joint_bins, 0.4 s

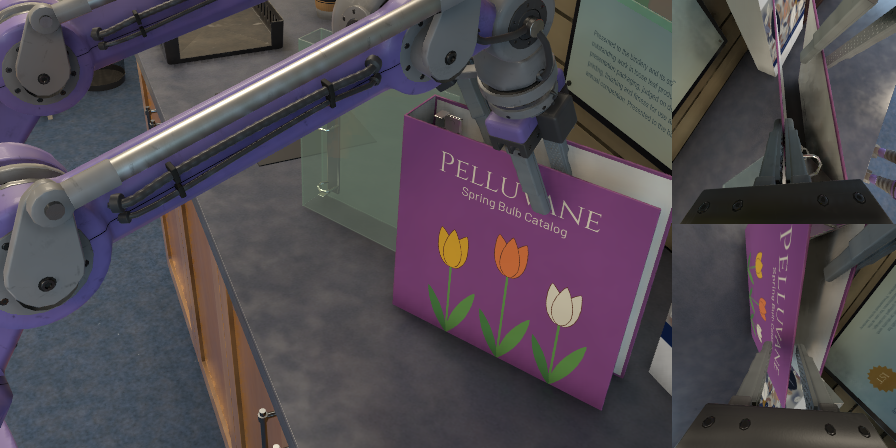R joints -13 30 73 -2 60 75, 669 -22 268, 44 9 -89, 78 46 43, 35. L joints 3 35 72 30 72 113, 670 100 266, 28 -46 -84, -85 -53 0, 3. Torso joints 332. Camera 214 -609 743, 28 75 -60, 94 -34 0

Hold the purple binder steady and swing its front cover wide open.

134 115 135 136 131 134 112 128 128 128 128 128 128 0 128
